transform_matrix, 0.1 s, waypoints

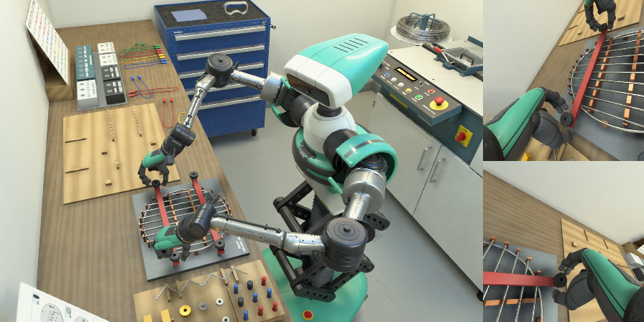R 598 -148 64, 0 0 -100, 89 -45 0, 39, tips 15 19 124, 24 73 125, 6 73 125, -10 41 62, -21 39 56. L 607 173 67, 0 0 -100, -76 65 1, 38, tips 15 -20 124, 24 -74 125, 7 -73 125, -10 -41 62, -22 -40 56. Base. Camera 688 890 965, -28 -73 -63, -94 35 1
right matrix: 0.450 0.893 0.003 0.598 0.893 -0.450 0.001 -0.148 0.003 0.003 -1.000 0.064; gripper: 0.039; thumb: 0.015 0.019 0.124; index: 0.024 0.073 0.125; middle: 0.006 0.073 0.125; ring: -0.010 0.041 0.062; little: -0.021 0.039 0.056
left matrix: -0.655 -0.756 -0.005 0.607 -0.756 0.655 0.005 0.173 0.000 0.007 -1.000 0.067; gripper: 0.038; thumb: 0.015 -0.020 0.124; index: 0.024 -0.074 0.125; middle: 0.007 -0.073 0.125; ring: -0.010 -0.041 0.062; little: -0.022 -0.040 0.056
base: 0.000 0.000 0.000

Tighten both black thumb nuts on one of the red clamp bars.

right matrix: 0.057 0.998 0.002 0.598 0.998 -0.057 0.002 -0.148 0.003 0.002 -1.000 0.065; middle: 0.006 0.074 0.125; ring: -0.010 0.041 0.063; little: -0.021 0.039 0.057
left matrix: -0.307 -0.952 0.002 0.606 -0.952 0.307 0.003 0.172 -0.004 -0.001 -1.000 0.067; gripper: 0.039; index: 0.024 -0.074 0.126; middle: 0.006 -0.073 0.124; ring: -0.010 -0.041 0.063; little: -0.022 -0.040 0.057
